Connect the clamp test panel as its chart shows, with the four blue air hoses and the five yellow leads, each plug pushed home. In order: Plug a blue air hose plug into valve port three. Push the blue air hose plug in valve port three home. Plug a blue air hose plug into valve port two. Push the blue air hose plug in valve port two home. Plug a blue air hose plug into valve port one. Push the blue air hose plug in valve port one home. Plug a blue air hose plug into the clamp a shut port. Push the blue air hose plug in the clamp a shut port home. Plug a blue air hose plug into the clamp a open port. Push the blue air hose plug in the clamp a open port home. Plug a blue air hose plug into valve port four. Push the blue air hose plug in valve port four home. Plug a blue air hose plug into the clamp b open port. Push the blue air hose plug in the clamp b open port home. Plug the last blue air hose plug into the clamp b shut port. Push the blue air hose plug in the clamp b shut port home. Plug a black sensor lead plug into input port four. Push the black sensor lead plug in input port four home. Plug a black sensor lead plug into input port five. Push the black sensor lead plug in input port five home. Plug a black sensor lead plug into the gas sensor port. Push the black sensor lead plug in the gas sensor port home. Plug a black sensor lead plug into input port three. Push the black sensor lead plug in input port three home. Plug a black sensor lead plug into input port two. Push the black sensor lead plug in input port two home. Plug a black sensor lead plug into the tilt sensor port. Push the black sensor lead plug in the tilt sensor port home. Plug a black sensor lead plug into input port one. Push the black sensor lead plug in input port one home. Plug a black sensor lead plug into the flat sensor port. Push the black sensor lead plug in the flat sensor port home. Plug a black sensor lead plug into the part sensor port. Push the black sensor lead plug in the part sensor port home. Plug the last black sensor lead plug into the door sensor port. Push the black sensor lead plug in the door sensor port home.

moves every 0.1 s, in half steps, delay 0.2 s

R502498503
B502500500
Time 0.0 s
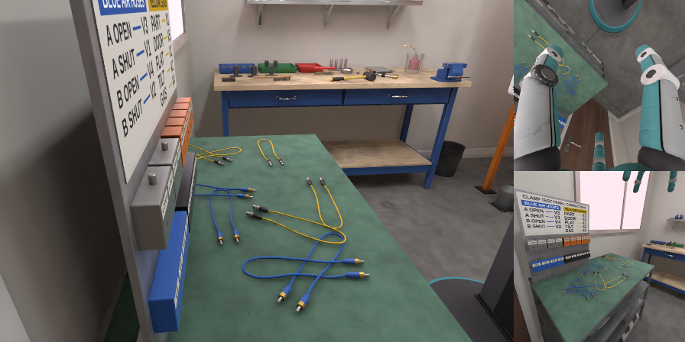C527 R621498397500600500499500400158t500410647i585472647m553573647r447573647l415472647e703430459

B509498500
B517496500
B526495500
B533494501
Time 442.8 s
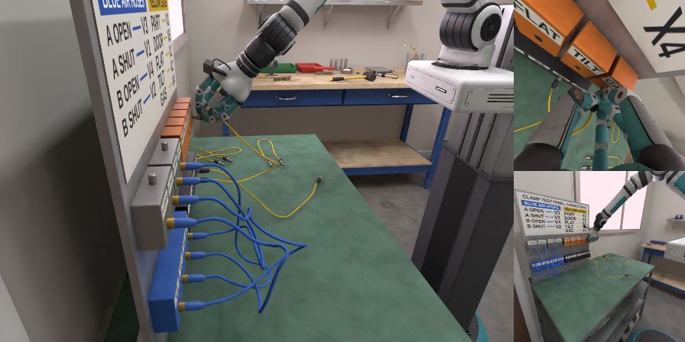C527 R471566449432572511515499599003t500492644i510497644m503506643r496513646l489492646e589458472

hold
hold
hold
hold
hold
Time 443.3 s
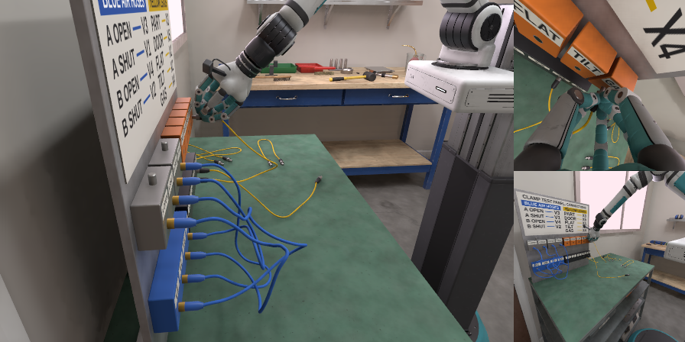C527 R471566448432572511515499599003t500492644i510497644m503506643r495513646l489492646e589458472

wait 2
R500498503
hold
R498496501
R498494501
R497494500500500503500
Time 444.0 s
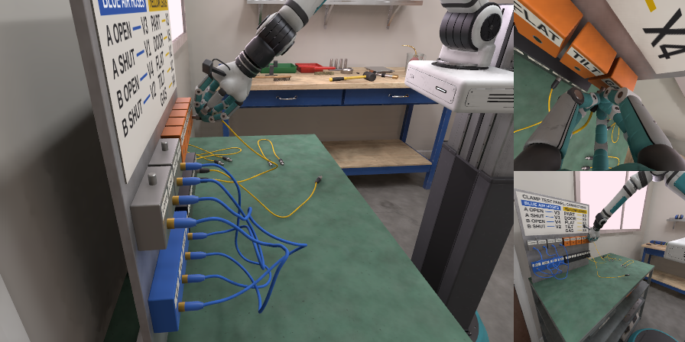C527 R471566448432572511515499599003t500492644i510497644m503506643r495513646l489492646e589458472

R496494501499498508500
R498496504498498514500
R499498506499496518500
R501500504499496521500m493489491
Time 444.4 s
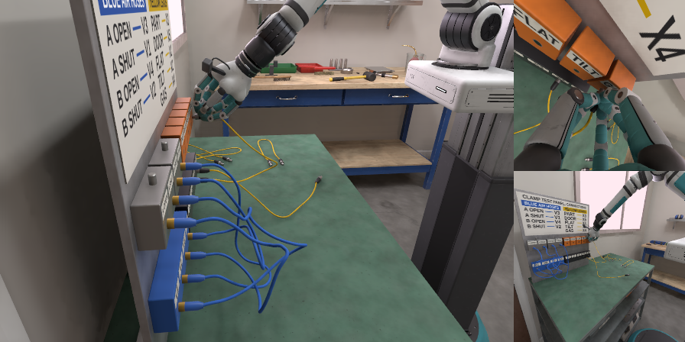C527 R470565448430571510514500599003t500492644i510497644m503505643r495513646l489492646e589458472

R501500504497496522500l519511486
R501500504496494524500
R501500504497494525500i485505490
R500500503497496522500
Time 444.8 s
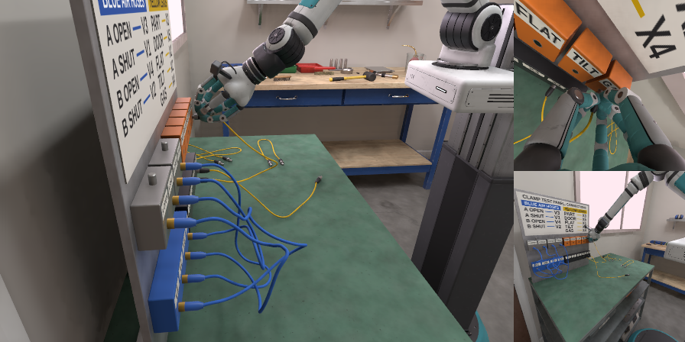C527 R470565448421560508511503599003t500492644i510497644m503505642r496513646l489492646e589458472

R498498501498498514500i484505489
hold
hold
R497492502r510481486
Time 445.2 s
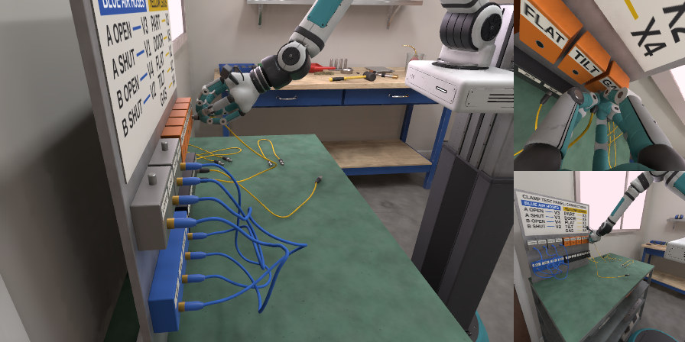C527 R470565448413549504508506600002t500492644i510497644m503504642r496513646l489492646e588459472

R496488501t500506496i487504492m495493494r508484489l516509489
R494486499t500497500i498501498m502502501r501493496l505505496
R494488499t500494502i504499502m506507504r497499500l498503500
R497492500t500490503i508498502m509512505r494503501l493501501
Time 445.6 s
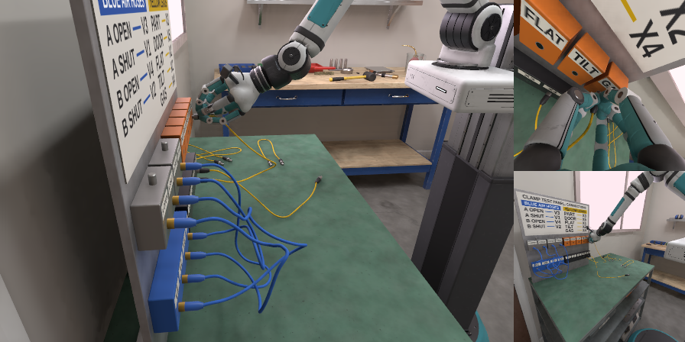C527 R470565448413549504507506600002t500492644i510497644m502504642r496513646l489492646e588458472

R501492502t500494503i504499502m507509505r497501501l496501501
Rt500493502i505498501m506508503r496503501l494500501
R502496503t500493500i507498500m505507501r495506500l493498500
Rt500491500i509497500m506508500r494507500l490497500
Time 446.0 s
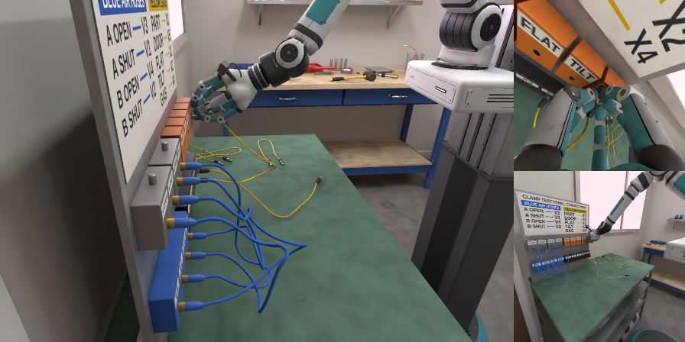C527 R469563448412548504508506600016t500484646i516495646m509512646r491514646l485494646e588458472

Rr495506500
Ri507498501l495499500
Ri507498501
Ri507498502
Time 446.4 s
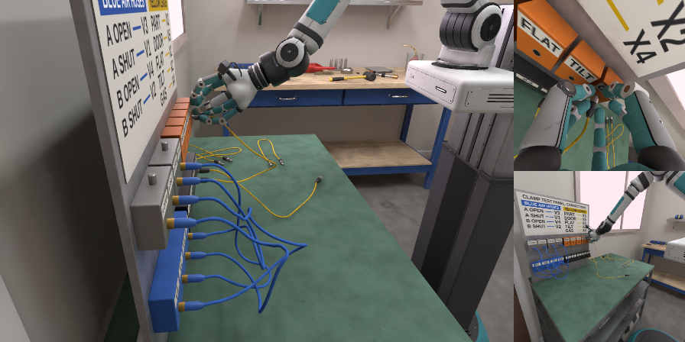C527 R469563448412548504508506600033t500475646i521493645m515520646r486520647l477492646e589458472

Rt500498500i508497502m501501500r499501500l499500500
R512502503500498500500t500497500i510496502m501502500r499502500l498499500
R521506504502496499500i510496503
R513514507502496499500
R502520509500496500500t500502500i499500500m499499500r501498500l501501500
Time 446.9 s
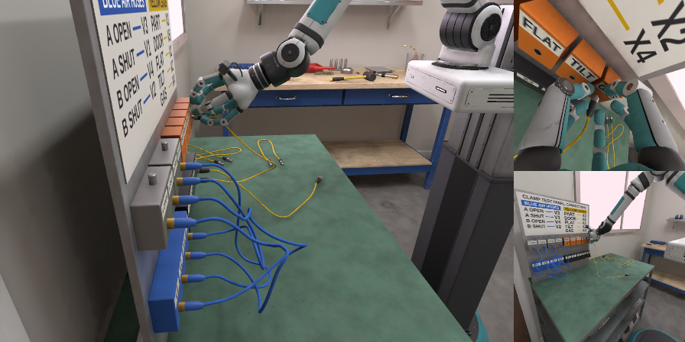C527 R470563448412548503507506600039t500472647i526492646m516522646r484522647l474492646e589458472

R501518507t500505500i494502499m498496500r503496500l504502500
R504510505t500505500i493503499
Rt500505500i494502499m497496500r503495500l504501500
Rt500505500i495502500m497496500r503495500l505501500
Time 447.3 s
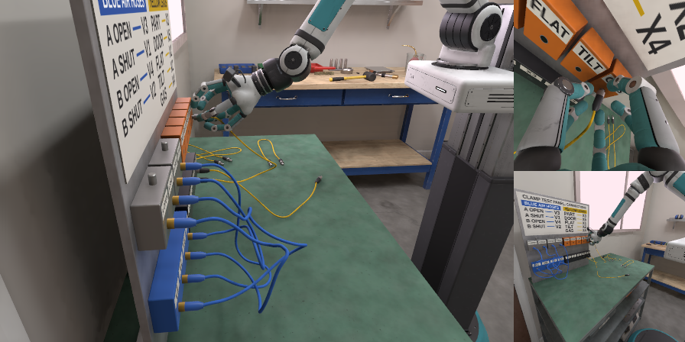C527 R471567449413549501504505600038t500473647i530490647m516522646r484522647l474492646e588459472

Rt500505500i495502500r503495500
Rt500505500i496501500m497496500r504495500l505501500
Rt500505500i495502500m497496500r504495500l505502500
Rt500505500i495501500m497496500r504495500l505502500
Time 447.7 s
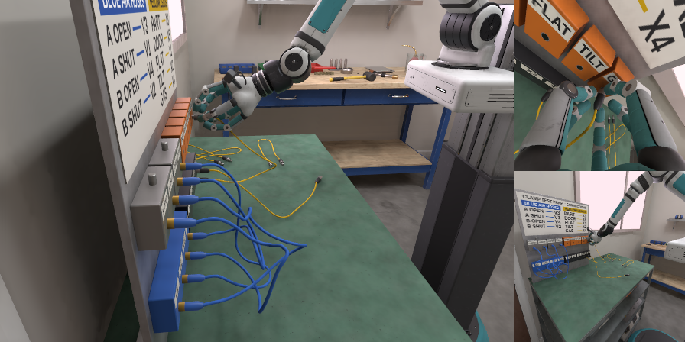C527 R471568449413549501504505600026t500479647i524492647m513518647r488516647l479493647e587459472

Rt500505500i495502500m497496500r501499499l505502500
Rt500505500i495502500m497496500l505502500
Rt500505500i495502500m497496500l501500500
Rt500500499i495502500m497496500
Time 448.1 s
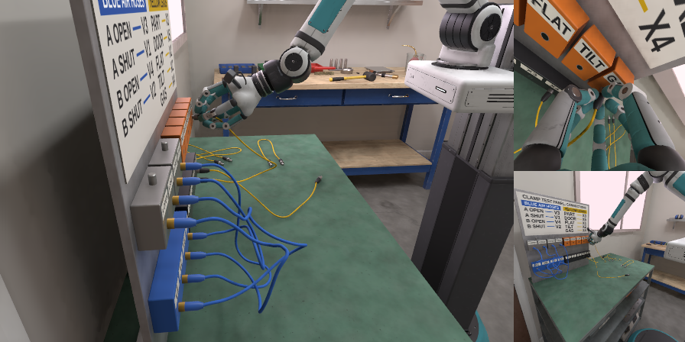C527 R471568449413549501504505600015t500485647i518494647m510513647r491513648l484495647e587459472

Rt500499499i494502499m499499499
Ri494502499m500500499l500500499
R500498503t500506498i493502496m495493496r504494497l508503496
R497500502t500516491i480506486m486481486r513482487l522507486
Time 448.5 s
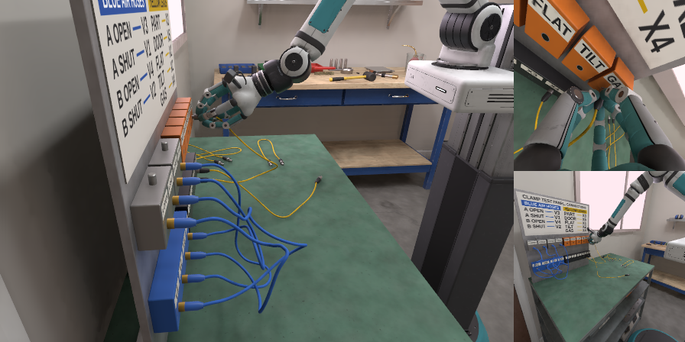C527 R471568449413549501504505600013t500486647i513496647m508511647r490514647l484495647e587459472

R492500503t500524484i469510473m480472474r520473475l533511474
R490500503t500525481i466511469m479470470r521471471l536511470
R487502503i467511470r520472472l534511471
R485504504r520472473
